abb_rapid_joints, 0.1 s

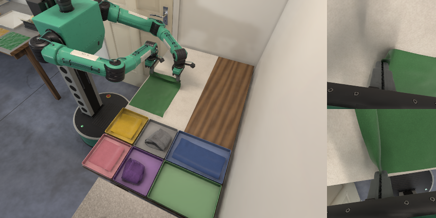R joints 83 -8 -102 82 84 -78 90, 477 187 61, 0 0 -100, 1 -100 0, 2. L joints 65 30 -68 78 67 -94 44, 682 192 63, 0 1 -100, 1 -100 -1, 2. Torso joints 622. Base. Camera 1026 -761 1013, -27 55 -79, 90 43 0
T_ROB_R: MoveAbsJ [82.9,-7.6,-101.9,82.4,84.2,-77.9,90.4], vmax, fine, tool0;
T_ROB_R: g_MoveTo 2.5;
T_ROB_L: MoveAbsJ [65.0,29.6,-68.2,78.2,66.5,-93.8,44.4], vmax, fine, tool0;
T_ROB_L: g_MoveTo 2.3;
Set_torso [622.1];
Set_base [0.0,0.0,0.0];

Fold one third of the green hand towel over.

T_ROB_R: MoveAbsJ [83.1,-6.9,-101.8,83.2,84.2,-78.1,90.6], vmax, fine, tool0;
T_ROB_R: g_MoveTo 0.2;
T_ROB_L: MoveAbsJ [65.2,29.2,-68.1,78.2,66.6,-94.1,44.7], vmax, fine, tool0;
T_ROB_L: g_MoveTo 0.0;
